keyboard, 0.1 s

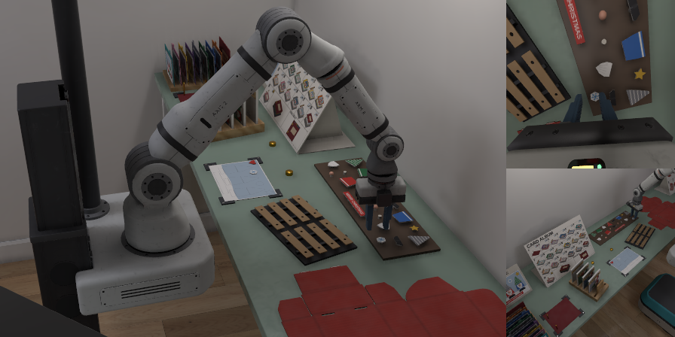R 305 977 1484, 1 100 1, 100 -1 9, 31. Base. Camera 1035, 0 48 87, 100 0 0

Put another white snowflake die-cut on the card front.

> d2 f2 s3
